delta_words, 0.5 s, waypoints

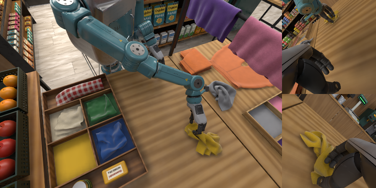R 288 604 201, 4 98 -20, 18 -21 -96, 35, tips 15 22 125, 21 72 125, 4 72 126. L 117 576 567, 6 100 -6, -71 9 70, 30, tips 15 -24 124, 21 -70 125, 4 -69 125. Base. Camera 1379, 3 85 53, 100 -4 0

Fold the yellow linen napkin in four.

R right 1 down 4 near 1 close 1t500500500i500500500m500500500 L open 1t500500500i500500500m500500500 B500500500
